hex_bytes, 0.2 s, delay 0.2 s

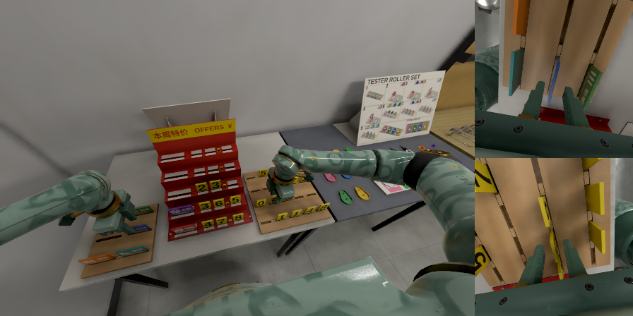R 146 547 298, 0 100 -1, 23 -1 -97, 30. L -344 520 188, -1 100 0, -22 0 98, 30. Base. Camera 592, 0 74 68, 100 0 0

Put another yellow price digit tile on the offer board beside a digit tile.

8017FB7F8800800800FFF800800800800800800BA8800800800
